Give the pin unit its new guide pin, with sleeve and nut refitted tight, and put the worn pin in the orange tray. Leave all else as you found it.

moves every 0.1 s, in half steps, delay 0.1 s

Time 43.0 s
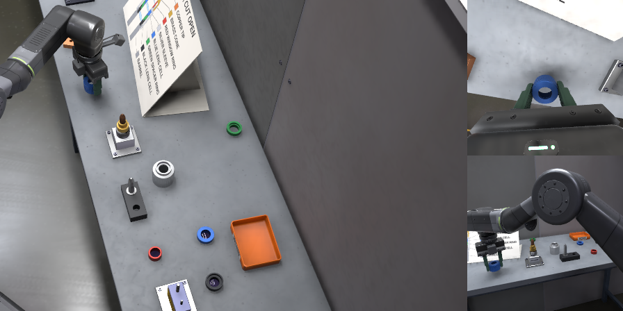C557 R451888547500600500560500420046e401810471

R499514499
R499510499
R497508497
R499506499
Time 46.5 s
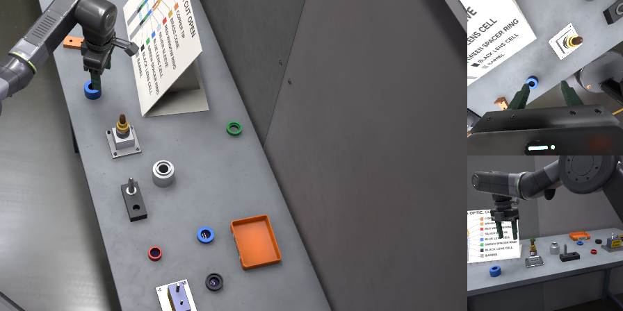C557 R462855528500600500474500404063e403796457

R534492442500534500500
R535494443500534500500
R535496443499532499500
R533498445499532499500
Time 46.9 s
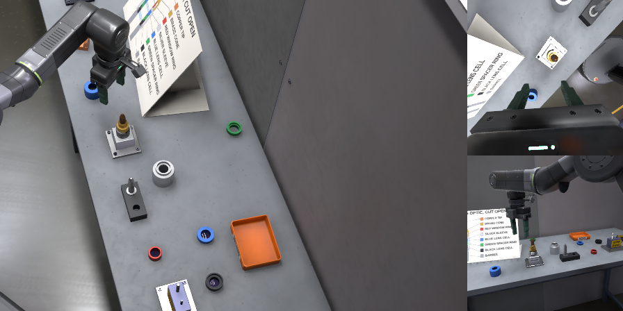C557 R470854516500600500450500413063e406791450

R531506447500534500500
R523530463500534500500
R514550479500532500500
R503556492500526500500
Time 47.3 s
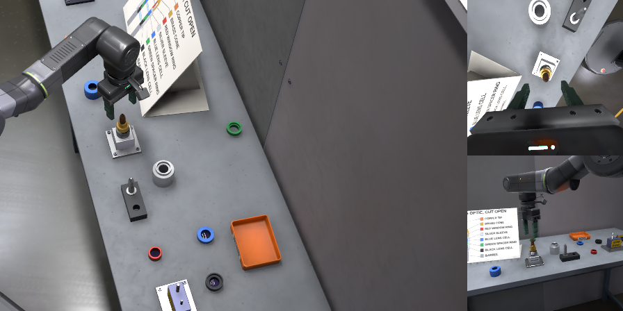C557 R476859507500600500430500429063e408789444

R497550494500518500500
R497540497
R501532499500502500500
R501524499
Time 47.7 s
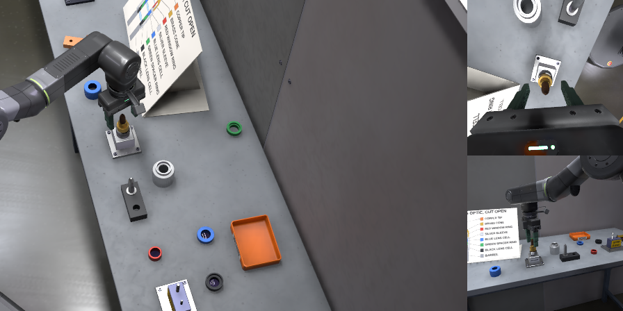C557 R476869507500600500422500437063e409790445

R499520499
R497514497
R497510497
hold
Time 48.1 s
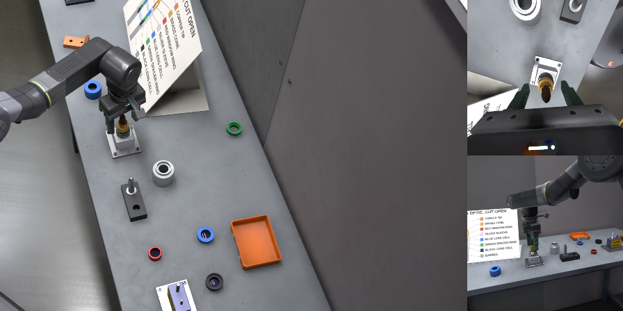C557 R476874507500600500422500437063e410791446

hold
hold
R499502499500500500480
R497506497
R497506497
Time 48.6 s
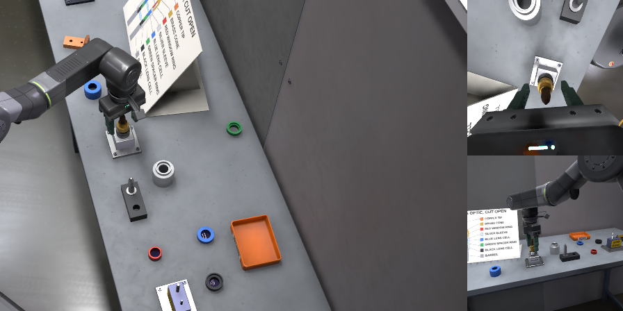C557 R476875507500600500422500437063e410791446

R497504497
R499502499
hold
R499498499501500499460
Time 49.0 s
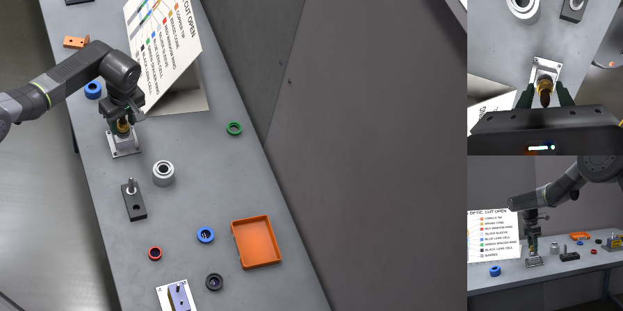C557 R476876506500600500422499437043e410791447

R499498499501500499460
R499498499500500500490
R499498499500500500490
R497498497500500500490
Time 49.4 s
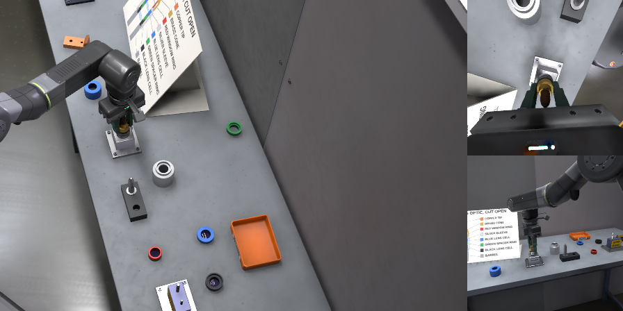C557 R476876507500600500422500437030e410791446

hold
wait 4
R500494497
R500492497
R500488497
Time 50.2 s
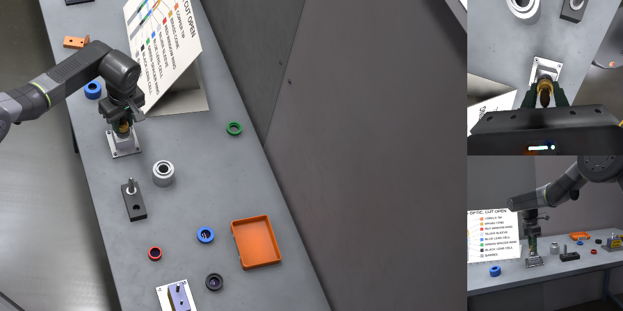C557 R476876506500600500422500437030e410791446

R499486499
R497484497
R497482497
R499480496
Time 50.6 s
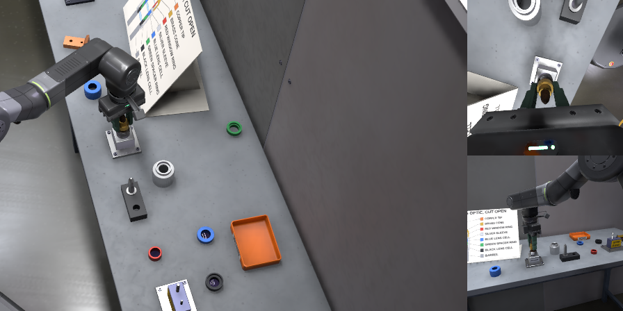C557 R476873506500600500422500437030e410790446

R499478496
R499478496
R499478496
R499480496
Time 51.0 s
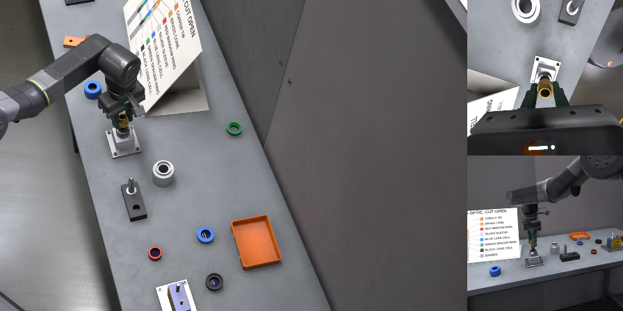C557 R476870506500600500422500437030e409790445

R499482499
R499488499
hold
hold
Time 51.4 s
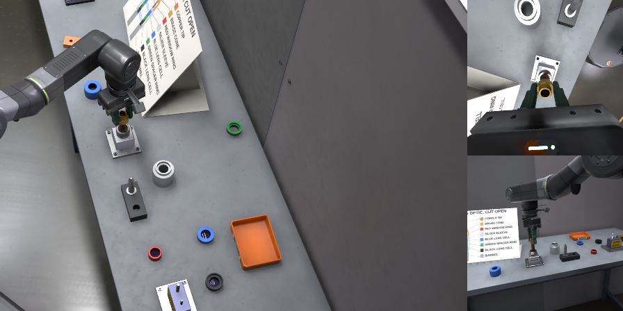C557 R476867506500600500422500437030e409789445

R497490497
R497482497
R499476499
R499470499
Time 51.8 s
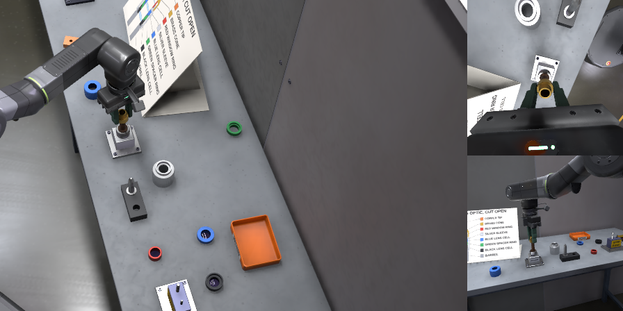C557 R476864506500600500422500437030e409789444

R497462500
R494456505500502500500
R485464519500506500500
R476476530500512500500
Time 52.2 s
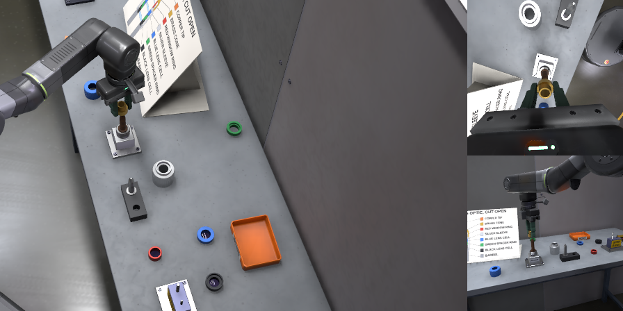C557 R475856507500600500421500438030e408788444

R470488536500520500500
R469496534500526500500
R467500535500528500500
R466504534500528500500
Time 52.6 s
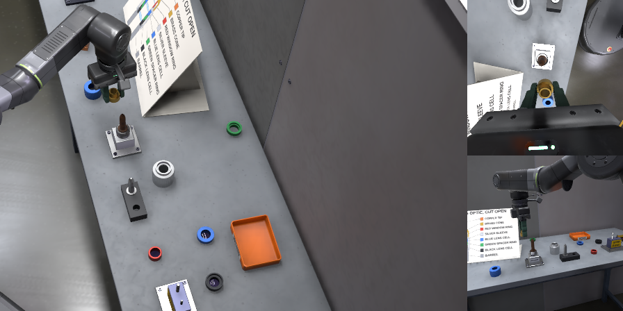C557 R469855515500600500412500452030e406790448

R466510534501526499500
R469514534501526499500
R473524530501528501500
R479532525501528501500
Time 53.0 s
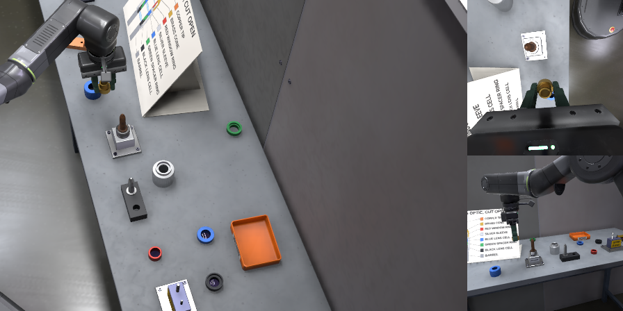C557 R462858523500600500404500471030e403792452

R485540516500528500500
R488542511500528500500
R491544502500528500500
R496546498501526499500
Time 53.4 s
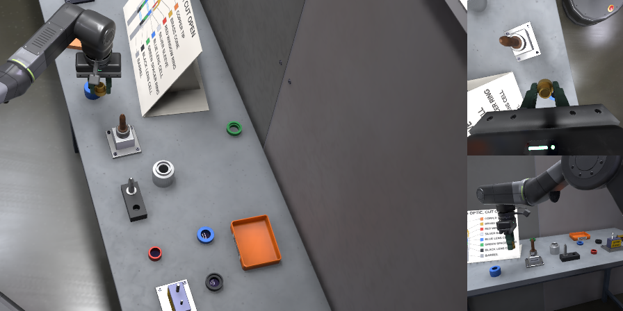C557 R460867527500600500400500492030e403794455

R496548498501522499500
R496548498500516500500
R496546498500508500500
R497546497
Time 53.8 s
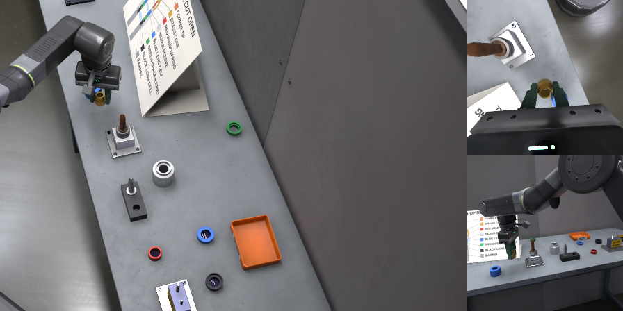C557 R459878527500600500400500507030e403796457

R499546496
R499544496
R497536497
R499526499
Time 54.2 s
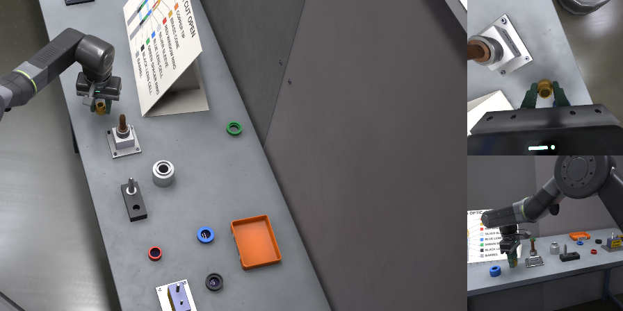C557 R459889527500600500400500507030e404798459

R499518499
R501514499
R500510500
R499506499
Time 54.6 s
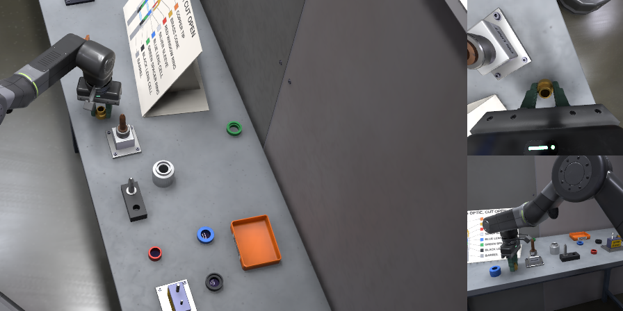C557 R459893527500600500400500507030e405800460

R497502497
R497500497
hold
hold
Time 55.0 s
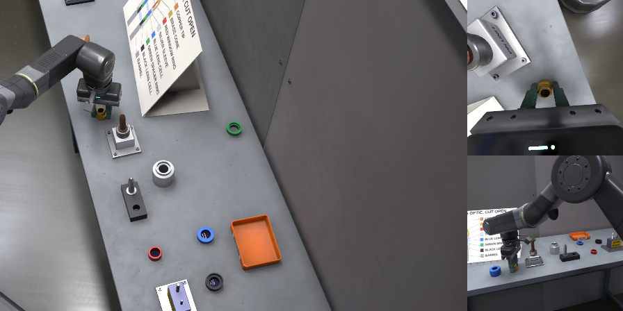C557 R459894527500600500400500507030e405800460

hold
R500498497
R499500499500500500518
hold
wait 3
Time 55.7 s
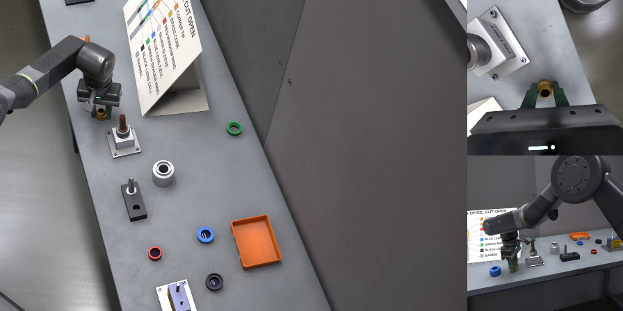C557 R459895527500600500400500507030e405800461

hold
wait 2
R497492497
R497484497
R497476497
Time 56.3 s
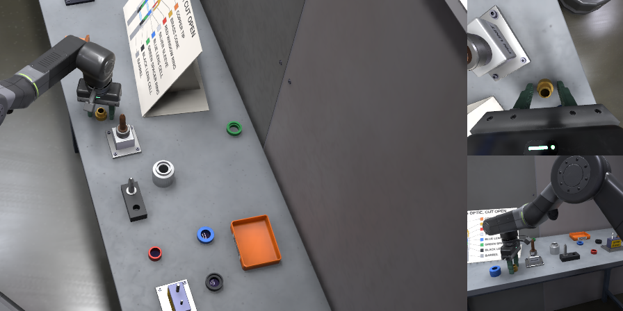C557 R459894527500600500400500507048e405800460

R497470497
R497466497496496498500
R499462496490490495500
R502462496485484495500
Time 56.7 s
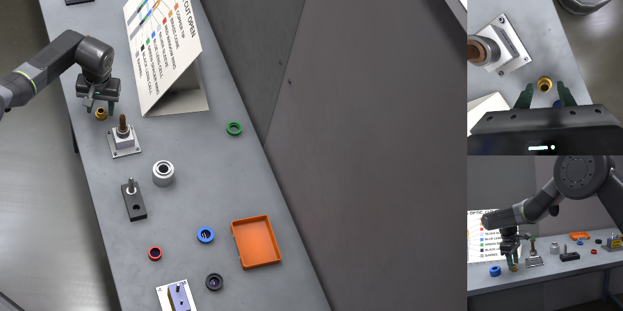C557 R458888527500600498400501506048e404798459

R502464493480480494500
R502464493476480492500
R502460490476480492500
R503460489479478492500
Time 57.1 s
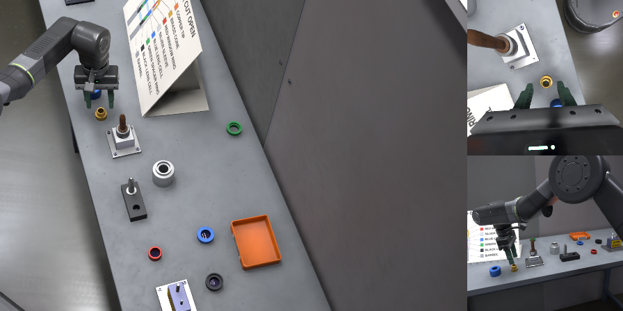C557 R459880526506599485400505492048e402801462

R503460486479478492500
R506462486476478492500
R509466486476478492500
R512468484478478493500
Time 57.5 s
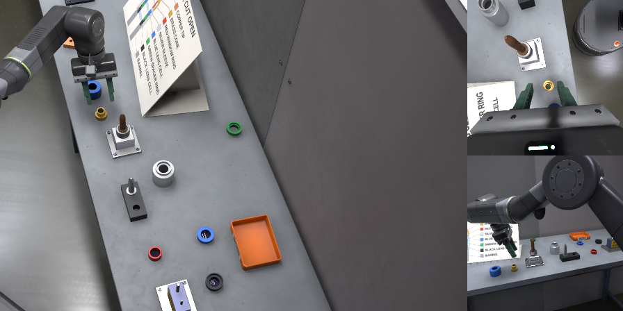C557 R460872524516594470404508474048e401803465

R515470478479478492500
R518478472478480491500
R521482470476480492500
R525488469478478493500
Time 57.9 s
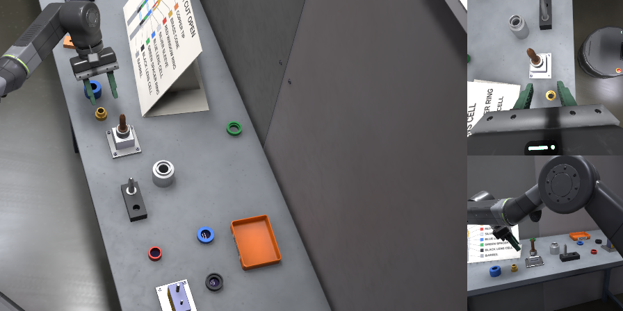C557 R464866520527587458410507458048e400804467

R525494469479478492500
R524498467478478491500
R524502470479480492500
R524510473483484494500
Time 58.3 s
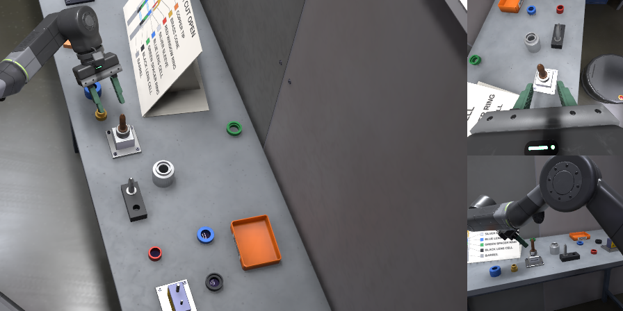C557 R470865512540576449420503441048e400803465

R522518474487488495500
R518518478493492498500
R513516482
R511512485
